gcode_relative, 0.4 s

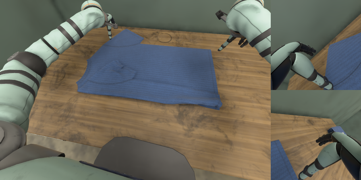R 653 -275 127, 9 1 -100, 47 -88 3, 81, tips 13 -11 103, 18 89 104, 3 90 105. L 697 301 104, 21 3 -98, -97 -14 -21, 81, tips 13 11 103, 18 -89 104, 4 -89 106. Base. Head 14 52. Camera 152 19 511, 45 15 -88, 24 -97 -4

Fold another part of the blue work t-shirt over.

T1 G91 G1 X-0.1 Y0.1 Z0.1 A0.0 B0.0 C0.0 S80.2
T2 G91 G1 X-0.1 Y0.1 Z0.0
M100 (base) 12.5 14.1 0.0
